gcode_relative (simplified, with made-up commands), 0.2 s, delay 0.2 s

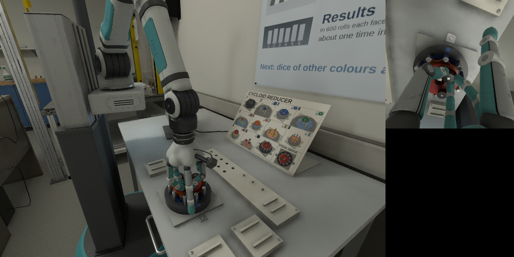R 253 -413 83, 0 0 -100, -91 42 0, 17, tips 0 -16 146, 95 -31 143, 10 11 145, -9 16 147, -89 -29 145. Base. Camera 163 -834 436, 25 90 -37, 96 -28 -3

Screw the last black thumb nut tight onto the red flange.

G91 G1 X0.1 Y0.3 Z0.1 A0.0 B0.0 C0.0 S17.3
M100 (thumb) -1.0 -12.0 6.0
M100 (index) -1.0 1.0 1.0
M100 (middle) 7.6 4.8 4.1
M100 (ring) -4.6 11.3 6.0
